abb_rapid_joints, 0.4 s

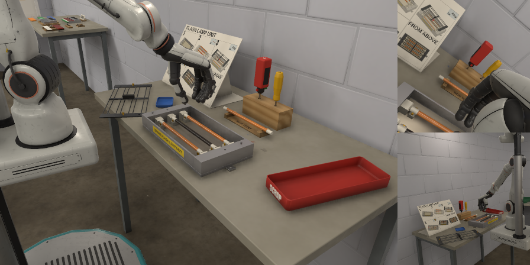R joints 25 -14 139 43 30 -77, 494 -99 136, 9 1 -100, 99 8 9, 19, tips 22 46 176, 30 87 178, 5 86 178, -18 88 173, -39 90 155. Torso joints 505. Base. Camera 78 -965 506, 41 79 -46, 89 -46 0
MoveAbsJ [25.2,-14.1,139.1,42.5,29.6,-77.5], vmax, fine, tool0;
g_MoveTo 18.9;
Set_thumb [21.7,46.5,176.2];
Set_index [30.0,86.9,178.1];
Set_middle [5.5,86.5,178.2];
Set_ring [-17.6,87.8,173.1];
Set_little [-39.1,90.1,154.8];
Set_torso [505.0];
Set_base [0.0,0.0,0.0];

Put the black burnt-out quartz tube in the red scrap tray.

MoveAbsJ [32.0,-4.5,140.7,62.3,32.9,-110.4], vmax, fine, tool0;
g_MoveTo 18.8;
Set_thumb [21.7,46.4,176.2];
Set_little [-39.1,89.6,154.8];
